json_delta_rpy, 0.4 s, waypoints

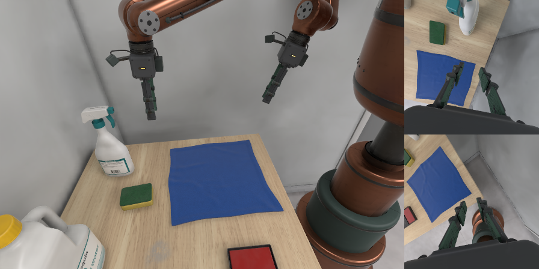R 394 153 1097, 23 27 -94, 46 -88 -13, 32. L 634 485 1117, 4 5 -100, 73 -68 0, 45. Camera 122 797 1459, 54 -57 -62, -75 -65 -5

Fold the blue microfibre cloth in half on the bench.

{"right": {"position": {"x": 18.1, "y": 68.2, "z": -127.1}, "rotation": {"roll": -2.1, "pitch": -10.8, "yaw": 19.9}}, "left": {"position": {"x": -16.5, "y": -41.3, "z": -148.8}, "rotation": {"roll": -2.8, "pitch": 2.7, "yaw": 0.9}}}
